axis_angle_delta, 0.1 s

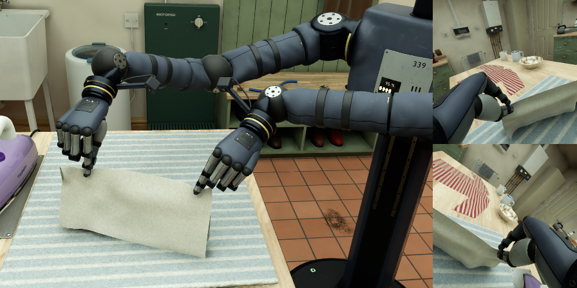R 773 -364 133, 30 14 -95, 85 40 33, 0, tips 13 35 125, 18 48 125, 6 45 66, -10 42 58, -22 41 53. L 675 -167 131, 48 -31 -82, -85 -40 -35, 0, tips 16 -37 126, 17 -52 126, 7 -44 68, -10 -42 60, -22 -40 55. Camera 1215 257 597, -71 -52 -48, -61 79 5

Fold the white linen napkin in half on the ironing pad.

right position: -2.2 -1.0 -2.1; rotation: -0.18 0.94 0.28 0.8; thumb: 0.2 1.0 -0.3; index: 0.1 -0.8 -0.3; middle: 0.0 0.0 0.0; ring: 0.0 0.0 0.0; little: 0.1 -0.1 0.0
left position: -2.1 -0.9 -2.1; rotation: -0.44 0.87 0.23 1.4; thumb: -0.1 -1.0 -0.3; index: 0.1 0.6 -0.2; middle: 0.0 0.0 -0.1; ring: 0.0 0.0 -0.1; little: 0.0 0.0 0.0
